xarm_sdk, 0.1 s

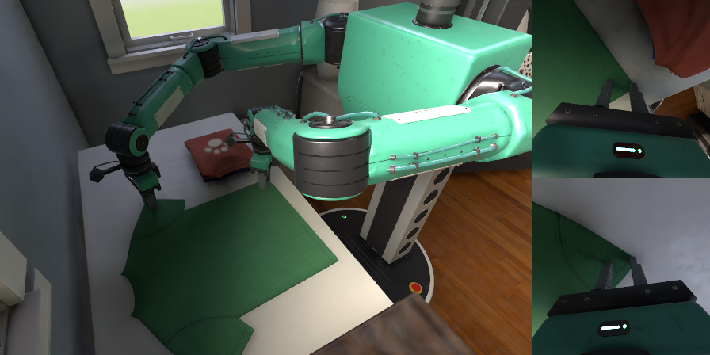R 701 -225 14, 1 1 -100, 23 -97 0, 32. L 386 -143 14, 0 0 -100, -71 -71 0, 32. Base. Camera 711 434 628, -37 -64 -67, -87 50 0
right.set_servo_cartesian([701.2, -225.4, 14.4, -179.8, -0.4, 13.3])
right.set_gripper_position(247)
left.set_servo_cartesian([386.3, -142.6, 14.3, -180.0, 0.3, -45.0])
left.set_gripper_position(247)
base.move(0.0, 0.0, 0.0)

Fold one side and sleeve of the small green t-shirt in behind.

right.set_servo_cartesian([701.3, -225.6, 11.2, -179.7, -0.3, 12.9])
left.set_servo_cartesian([386.3, -142.6, 11.6, -180.0, 0.4, -45.0])
